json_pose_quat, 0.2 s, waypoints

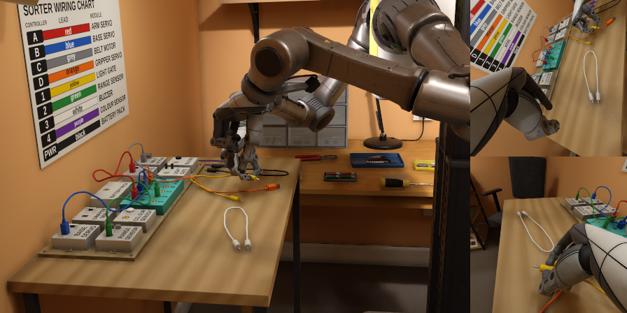R 434 113 52, -42 28 -86, 55 83 0, 0, tips 18 39 121, 19 61 123, 7 49 68, -11 46 60. L 400 519 223, 12 12 -99, -70 71 0, 10, tips 15 -32 134, 17 -69 135, 7 -47 80, -11 -43 71. Base. Camera 216 1546 545, 17 -94 -28, -99 -17 -4
{"right": {"position": [0.434, 0.113, 0.052], "rotation": [0.250, -0.280, -0.924, -0.076], "gripper": 0.000, "thumb": [0.018, 0.039, 0.121], "index": [0.019, 0.061, 0.123], "middle": [0.007, 0.049, 0.068], "ring": [-0.011, 0.046, 0.060]}, "left": {"position": [0.400, 0.519, 0.223], "rotation": [0.079, -0.378, 0.922, 0.034], "gripper": 0.010, "thumb": [0.015, -0.032, 0.134], "index": [0.017, -0.069, 0.135], "middle": [0.007, -0.047, 0.080], "ring": [-0.011, -0.043, 0.071]}, "base": [0.000, 0.000, 0.000]}

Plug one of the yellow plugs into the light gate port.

{"right": {"position": [0.444, 0.110, 0.087], "rotation": [0.169, -0.313, -0.933, -0.058], "thumb": [0.019, 0.055, 0.115], "index": [0.022, 0.046, 0.115], "middle": [0.007, 0.048, 0.068]}, "left": {"index": [0.016, -0.070, 0.135], "ring": [-0.011, -0.044, 0.071]}}
